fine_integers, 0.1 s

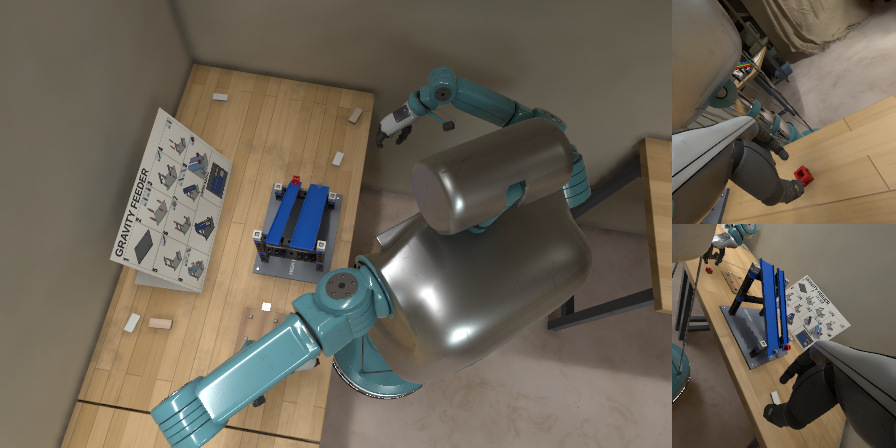R 411 -139 210, 0 0 -100, 25 97 0, 21, tips 15 22 125, 15 73 125, 6 43 74. L 30 350 56, 0 -1 -100, 32 95 -1, 21, tips 15 -22 124, 15 -72 126, 7 -43 74. Base. Camera -54 364 1282, 29 -22 -93, -50 -86 5
41062,-13928,21013,-3999,-31152,19,2143,1542,2153,12454,1498,7271,12521,644,4321,7370,2992,34977,5576,5121,30992,-101,2090,1486,-2182,12439,1504,-7219,12564,659,-4324,7401,0,0,0

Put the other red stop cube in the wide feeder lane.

41052,-13927,21017,-3998,-31154,17,2185,1552,2163,12456,1512,7319,12543,642,4331,7393,3083,34919,4334,5105,30982,-70,2067,1500,-2217,12440,1504,-7119,12564,657,-4324,7412,-6,-13,2
